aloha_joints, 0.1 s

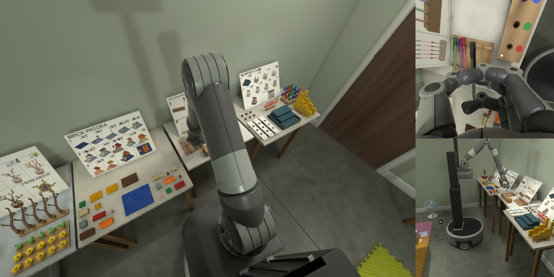R joints -4 42 -5 116 8 8 151, 614 -12 892, 28 -3 -96, -92 -31 -26, 4, tips 0 -40 170, 30 -25 119, 0 -12 158, -30 -25 119. Torso joints 854. Base. Head -20 52. Camera 10 131 1716, 58 -21 -78, -34 -94 0
[-0.066, 0.725, -0.084, 2.018, 0.142, 0.132, 2.642, 0.03, 0.000, -0.040, 0.170, 0.030, -0.025, 0.119, 0.000, -0.012, 0.158, -0.030, -0.025, 0.119, 0.854, 0.000, 0.000, 0.000, -0.350, 0.903]

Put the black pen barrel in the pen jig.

[-0.119, 0.687, -0.134, 2.092, 0.145, 0.004, 2.647, 0.00, 0.000, -0.037, 0.169, 0.030, -0.025, 0.120, 0.000, -0.015, 0.156, -0.030, -0.025, 0.120, 0.854, 0.000, 0.000, 0.000, -0.350, 0.903]
